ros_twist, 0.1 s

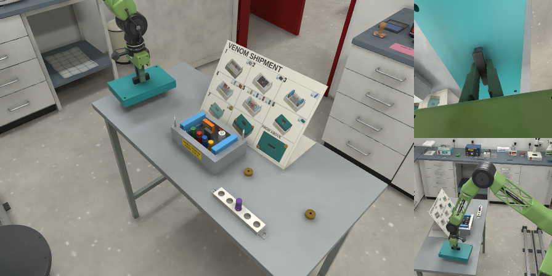R 809 232 100, 0 1 -100, -31 95 0, 16. Base. Camera 721 -900 818, 22 70 -68, 95 -31 -1

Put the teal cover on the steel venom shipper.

twist: {linear: {x: 0.000, y: 0.000, z: 0.000}, angular: {x: 0.00, y: 0.00, z: 0.00}}
gripper: {position: 0.000}
cmd_vel: {linear: {x: 0.000, y: 0.000}, angular: {z: 0.00}}
